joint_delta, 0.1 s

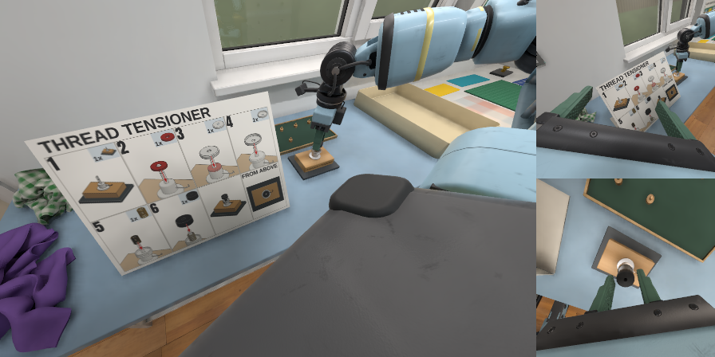R joints 17 113 6 113 -74 72 3, 424 -460 857, -1 0 -100, 37 -93 0, 39. L joints 89 57 -15 143 -97 64 3, 421 147 1109, 58 -76 -28, -79 -47 -38, 110. Torso joints 306. Base. Head -42 50. Camera 202 -52 1202, 48 -43 -76, -67 -74 0

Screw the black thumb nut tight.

R488481524499485522237500 L500500500500500500501500 E501500
